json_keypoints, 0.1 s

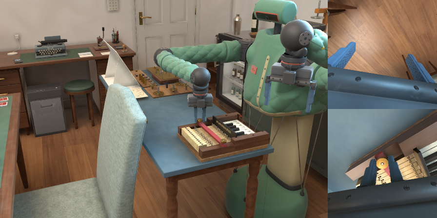R 628 227 896, 0 0 -100, -94 33 0, 25. L 597 752 1166, 0 0 -100, -64 77 0, 110. Camera 1269 1499 1557, -31 -86 -39, -94 35 -2
{"right": {"points": [628.5, 226.8, 1016.5, 649.2, 219.3, 896.4, 606.9, 234.3, 896.5]}, "left": {"points": [596.2, 752.2, 1285.9, 555.0, 802.2, 1165.8, 638.5, 702.6, 1166.0]}}

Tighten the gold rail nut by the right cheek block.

{"right": {"points": [626.7, 226.6, 1015.8, 634.6, 219.9, 895.9, 619.7, 233.2, 895.8]}, "left": {"points": [596.1, 752.3, 1285.9, 554.9, 802.3, 1165.8, 638.4, 702.7, 1166.0]}}
